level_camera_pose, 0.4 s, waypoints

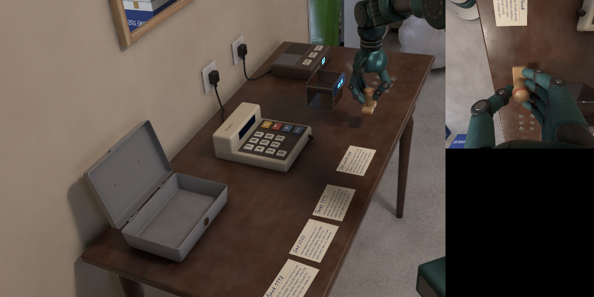R 332 810 1395, 0 100 0, -88 0 47, 17, tips 0 -19 144, 35 12 146, 12 17 148, -12 16 147, -35 12 146. Camera 923, -7 56 82, 99 12 0
R583702599500600500412500547017t500500500i500500500m500500500r500500500l500500500

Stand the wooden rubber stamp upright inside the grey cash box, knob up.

R570687590500600500410500544002t500508497i500501500m500492497r500494498l500501500
